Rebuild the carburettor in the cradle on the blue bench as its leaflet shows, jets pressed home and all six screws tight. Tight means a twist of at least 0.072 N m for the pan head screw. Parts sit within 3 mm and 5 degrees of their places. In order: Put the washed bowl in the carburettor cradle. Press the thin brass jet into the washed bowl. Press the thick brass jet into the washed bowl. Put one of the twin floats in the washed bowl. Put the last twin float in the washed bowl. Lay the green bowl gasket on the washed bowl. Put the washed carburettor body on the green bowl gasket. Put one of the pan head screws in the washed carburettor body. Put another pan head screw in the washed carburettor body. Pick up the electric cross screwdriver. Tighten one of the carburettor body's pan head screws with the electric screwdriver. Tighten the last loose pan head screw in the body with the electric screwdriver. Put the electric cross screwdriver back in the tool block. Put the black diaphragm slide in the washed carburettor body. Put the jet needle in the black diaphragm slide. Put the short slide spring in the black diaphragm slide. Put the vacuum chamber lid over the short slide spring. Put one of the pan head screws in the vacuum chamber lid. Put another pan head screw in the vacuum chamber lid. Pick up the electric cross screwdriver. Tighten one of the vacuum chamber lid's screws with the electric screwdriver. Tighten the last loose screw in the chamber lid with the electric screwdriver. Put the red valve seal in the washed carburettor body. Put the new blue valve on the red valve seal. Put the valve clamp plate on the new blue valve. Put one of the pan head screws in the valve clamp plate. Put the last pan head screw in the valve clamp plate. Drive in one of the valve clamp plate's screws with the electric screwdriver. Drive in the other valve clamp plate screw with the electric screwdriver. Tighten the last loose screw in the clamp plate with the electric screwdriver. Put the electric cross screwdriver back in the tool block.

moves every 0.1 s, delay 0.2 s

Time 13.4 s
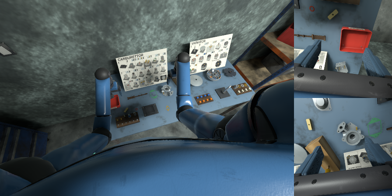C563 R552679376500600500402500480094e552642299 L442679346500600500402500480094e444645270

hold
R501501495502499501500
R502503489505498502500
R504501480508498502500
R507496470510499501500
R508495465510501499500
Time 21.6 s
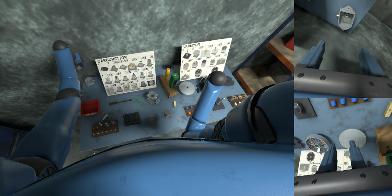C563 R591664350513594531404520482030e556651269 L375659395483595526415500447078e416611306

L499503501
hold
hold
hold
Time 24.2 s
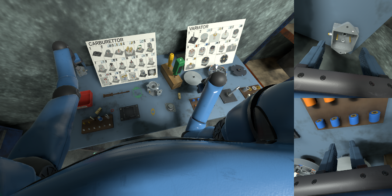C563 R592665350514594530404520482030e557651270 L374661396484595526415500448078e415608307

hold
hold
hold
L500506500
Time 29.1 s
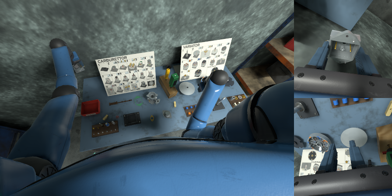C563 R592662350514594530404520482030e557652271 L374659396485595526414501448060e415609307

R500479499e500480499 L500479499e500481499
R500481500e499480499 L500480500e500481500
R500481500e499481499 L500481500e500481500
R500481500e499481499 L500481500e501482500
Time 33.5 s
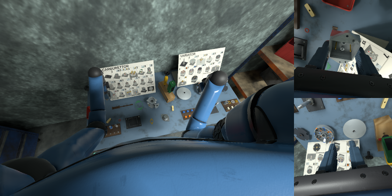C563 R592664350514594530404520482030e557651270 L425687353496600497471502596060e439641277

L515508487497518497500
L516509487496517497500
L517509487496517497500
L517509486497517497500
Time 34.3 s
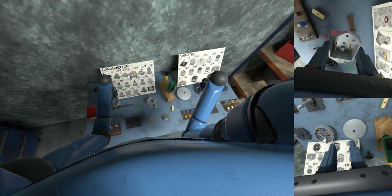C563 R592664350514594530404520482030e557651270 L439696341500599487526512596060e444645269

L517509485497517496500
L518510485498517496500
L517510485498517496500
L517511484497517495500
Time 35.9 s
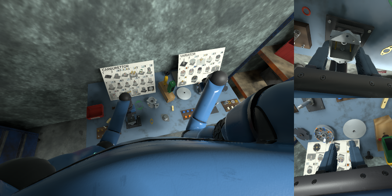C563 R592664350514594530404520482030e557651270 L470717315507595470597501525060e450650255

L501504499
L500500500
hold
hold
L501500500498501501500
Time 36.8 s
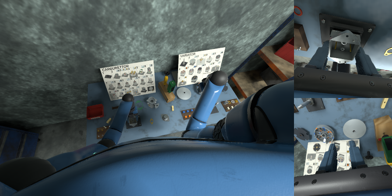C563 R592664350514594530404520482030e557651270 L472720313503594465598504520060e451649257

L500502500
L501502501500500500500
L501500503
L501501502502500498500
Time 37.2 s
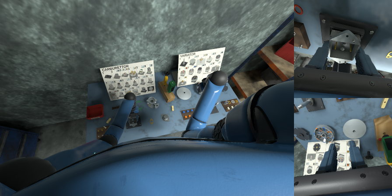C563 R592664350514594530404520482030e557651270 L472722313500592460598509520060e453648262

L501502501505500497500
R500500500 L500503499507500496500
L500504499507500495500
L500504499505500496500
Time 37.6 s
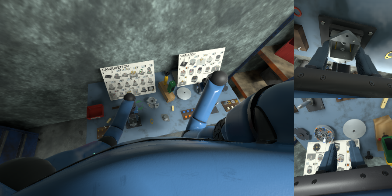C563 R592664350514594530404520482030e557651270 L473722314503593464598505521060e452648261

L500503499
L500503499
L500504499
L501504499
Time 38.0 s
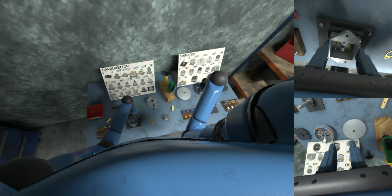C563 R592664350514594530404520482030e557651270 L472724313507595470598500521060e451649255

hold
L501502499
hold
hold
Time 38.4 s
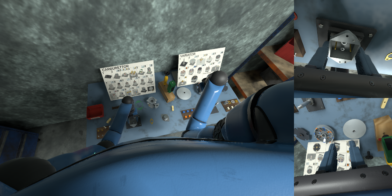C563 R592664350514594530404520482030e557651270 L472725314506595470598500521060e451649256

L501502499499501499514
L501502499499501499510
hold
hold
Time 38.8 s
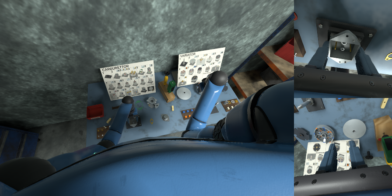C563 R592664350514594530404520482030e557651270 L472725314506595470598500521060e451649256

hold
L500499500500500500500
hold
L499493500
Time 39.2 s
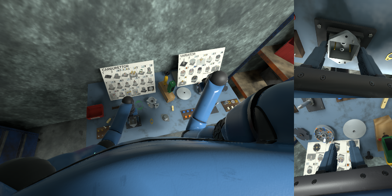C563 R592664350514594530404520482030e557651270 L473726313506595469598500521070e451649256

L499483499500500500460
L491479495503499500460
L480481490507497501460
L469485484510495502500
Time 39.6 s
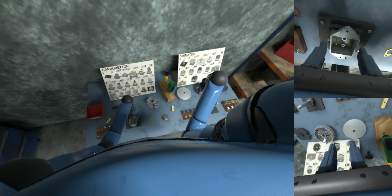C563 R592664350514594530404520482030e557651270 L471720312506596472598500521070e449650252

L460487479511492502460
L455488476509489500470
L452487476505487498500
L452490480499485497500
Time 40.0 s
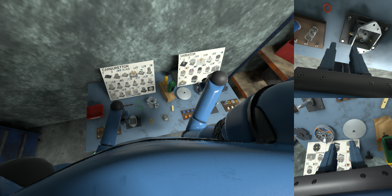C563 R592664350514594530404520482030e557651270 L455713304508599487594497533018e446652232

L453494485493485496500
L453499489489486495500
L453504493488487495500
L456508496488489496500
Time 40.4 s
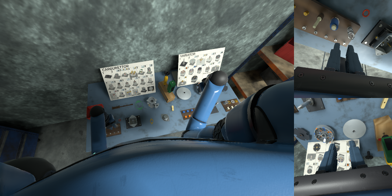C563 R592664350514594531404520482030e557651271 L436710297517597484586494551017e447651228

L462511498490492498500
L471512499492494499500
L478513499494496500500
L481512496496498502500
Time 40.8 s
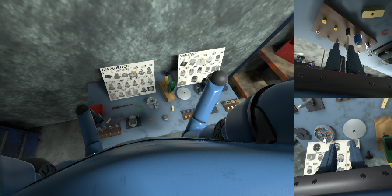C563 R592664350514594530404520482030e557651270 L420714296527592473577496564021e443652240

hold
hold
L486506492498500504505
L486505492498500504500
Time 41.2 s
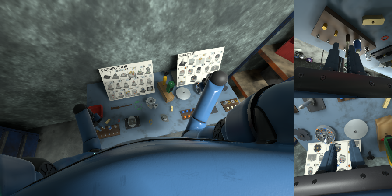C563 R591665350513594530404519482030e554651269 L415716296530591471575496566022e437651245

hold
L486505492498501505514
L487505493498501505509
L490504495
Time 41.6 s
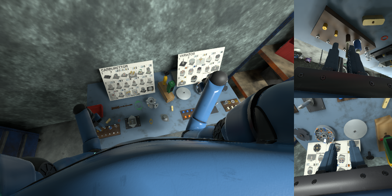C563 R591665350513594530404519482030e554651269 L416716296531591472575496567022e437651245

L496502499
L501500502
L501496504
L497492504501500504500
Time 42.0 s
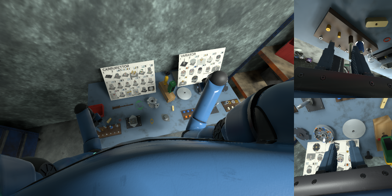C563 R592663350514594531404520482030e557651271 L418716298529591471575498566033e440651246

L495489504503500504500
L495489503503500504500
L495489504503500503500
L496489504503500503486
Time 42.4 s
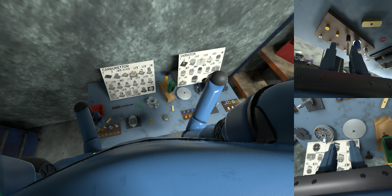C563 R592664350514594530404520482030e557651270 L416713299525593473575500566032e440651245

L497493503502498503500
L499498501501495502500
L499500500501491501500
L498501500501488501500
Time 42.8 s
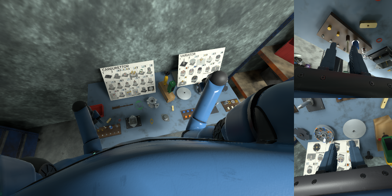C563 R592664350514594530404520482030e557651270 L415709300521595478572500569023e441651244

L497500500500485501500
L497500501500483501500
L498500502500482502500
L499500501500482501500
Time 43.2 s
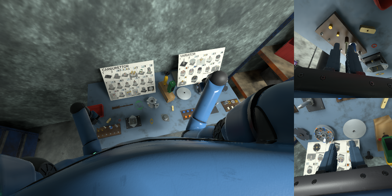C563 R592664350514594530404520482030e557651270 L414709301524596483555501584018e442651242

L499501500500483500500
L499502498500482500500
L499502497500482500500
L499502496500482499500
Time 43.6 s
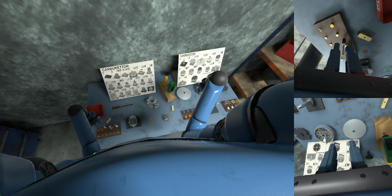C563 R592664350514594530404520482030e557651270 L413709301526596489533502594018e442652241

L500503495501482498500
L501504493501483497500
L500504492500484496500
L500504491500485496500
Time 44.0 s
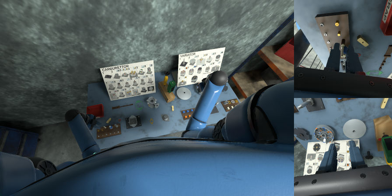C563 R592664350514594530404520482030e557651270 L413711299530595498505501600018e444652238

L500504492500487496500
L498503494501490497500
L498505496500493498500
L500509498
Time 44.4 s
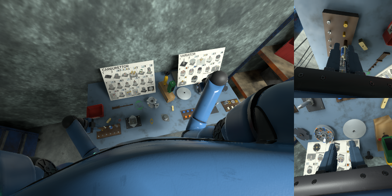C563 R592664350514594530404520482030e557651270 L413713295536593506482500598018e447652234

L500513499
L500514500500500500500
L500510500
L500504500
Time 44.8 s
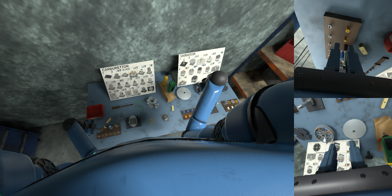C563 R592664350514594530404520482030e557651270 L413718294537593507479501598018e447652234

hold
hold
hold
L501500500
L504503502501501499500
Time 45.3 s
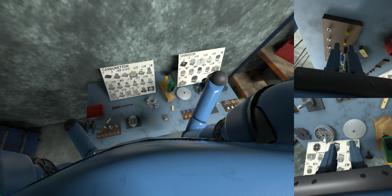C563 R592664350514594530404520482030e557651270 L413719295537593507479501598018e447652235

L507507504
L506508503501501498500
L504508501501502498500
L502508501
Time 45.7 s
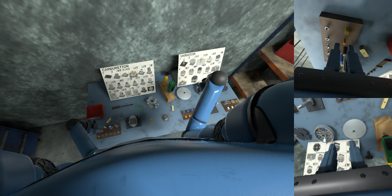C563 R592664350514594530404520482030e557651270 L415721296538592507480500598018e447652234

L501506501
L500503501
hold
hold
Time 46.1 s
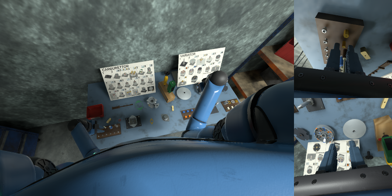C563 R592664350514594530404520482030e557651270 L416724296540591508482500598018e446652235

L500499500500500500482
hold
hold
hold
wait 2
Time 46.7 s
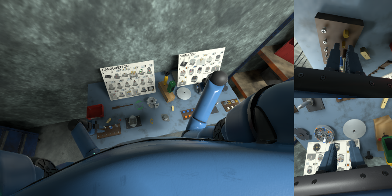C563 R592664350514594530404520482030e557651270 L416724296540591508482500598007e446652235

hold
L500497499
L500493499
L500491500
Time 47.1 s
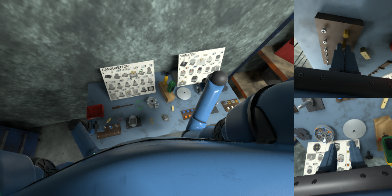C563 R592664350514594530404520482030e557651270 L416724296540591507482500598006e446652235

L500491500
L500494499
hold
hold
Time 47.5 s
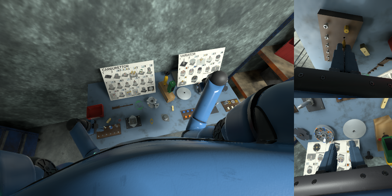C563 R592664350514594530404520482030e557651270 L416720296540591507482500598006e447652235

hold
L493494505500497501500
L487489509500493502500
L484489510501490502500
L484491510501488502500
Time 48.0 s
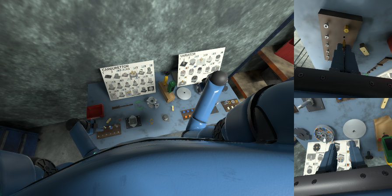C563 R592664350514594530404520482030e557651270 L414719297539592508480500598006e446652235

L489491511501486503500
L496490512501484503500
L506489512502483502500
L515489511502483502500
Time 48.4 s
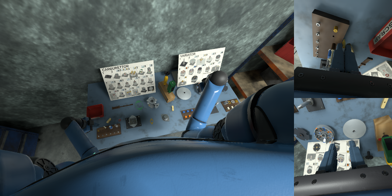C563 R592664350514594530404520482030e557651270 L408714302532593517459497591006e446652235

L525490510502483502500
L532490509502483501500
L540490508502482500500
L546490507502483499500
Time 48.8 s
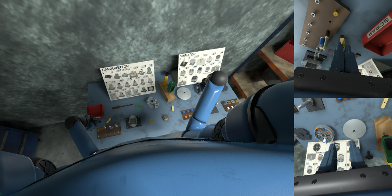C563 R592664350514594530404520482030e557651270 L416710307523593527437493577006e452651227

L548491505502484498500
L549492505502484498500
L549495506502484497500
L550499506501484497500
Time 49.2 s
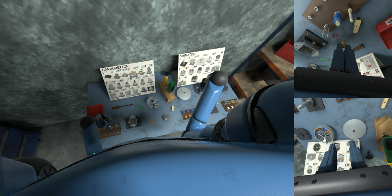C563 R592664350514594530404520482030e557651270 L436705310515593534419492558006e452649213

L550505504500484497500
L548509504500484496500
L542515503500484496500
L535519502500485496500
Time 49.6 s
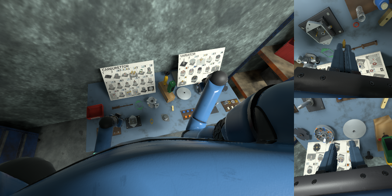C563 R592664350514594530404520482030e557651270 L456705312510592538408494538006e444648210

L525523502500489497500
L515525501500493498500
L506523500500496499500
L501518499
